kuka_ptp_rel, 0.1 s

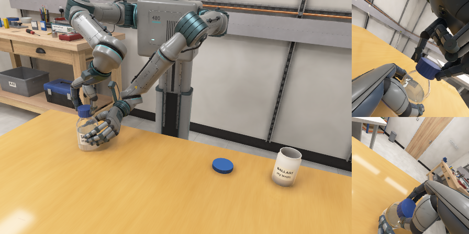R joints 98 14 69 67 -36 -141 -152, 575 -122 141, 0 0 -100, -24 -97 0, 38, tips 16 18 122, 23 72 123, 6 71 123, -8 29 64, -17 31 56. L joints 96 -6 38 92 -13 84 12, 579 -119 58, 60 -70 -39, -77 -64 -2, 61, tips 18 -8 123, 22 -86 123, 5 -84 124, -12 -83 119, -28 -78 107. Torso joints 802. Camera 1238 330 507, -87 -20 -45, -25 97 6

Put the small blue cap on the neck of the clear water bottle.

R: PTP_REL {A1 -0.03, A2 -1.36, A3 -1.37, A4 -2.98, A5 2.90, A6 0.03, A7 1.98}
R: GRIP(23.5)
L: PTP_REL {A1 -0.07, A2 0.01, A3 0.02, A4 -0.13, A5 0.04, A6 -0.14, A7 0.01}
L: GRIP(46.5)
